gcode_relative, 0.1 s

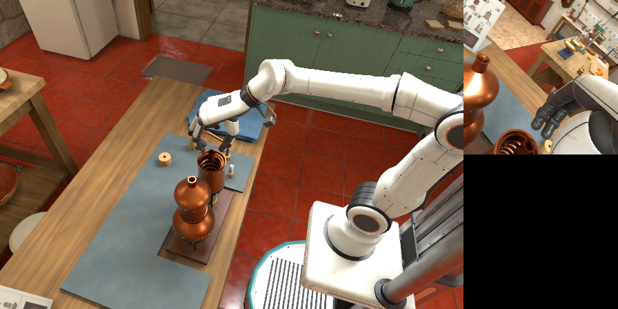R 553 -44 312, 8 3 -100, 96 27 9, 38, tips 21 37 176, 33 98 177, 9 95 178, -14 58 89, -31 56 80. Base. Camera 376 557 998, 12 -65 -75, -96 -27 7

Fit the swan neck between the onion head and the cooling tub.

G91 G1 X0.0 Y0.0 Z0.0 A0.0 B0.0 C0.0 S36.7
M100 (ring) 0.0 -0.8 2.0
M100 (little) -0.1 -0.1 1.6
